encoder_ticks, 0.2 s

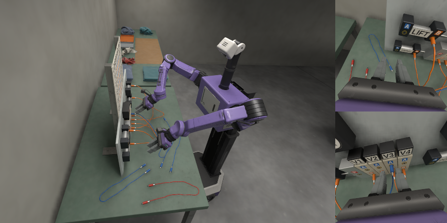R joints 115 42 62 115 28 83 72, 594 -167 162, 73 -15 -67, -21 -98 0, 28. L joints 154 30 17 116 -105 -21 -95, 604 213 203, 73 -15 -67, -20 -98 0, 28. Torso joints 742. Base. Camera 771 780 954, -31 -71 -64, -94 33 8
3360,2521,2749,3354,2367,2991,2870,28,3800,2390,2244,3365,859,1811,966,28,742,0,0,2048

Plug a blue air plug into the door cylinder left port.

3398,2517,2746,3414,2365,3070,2898,28,3799,2389,2244,3364,859,1811,966,28,742,0,0,2048
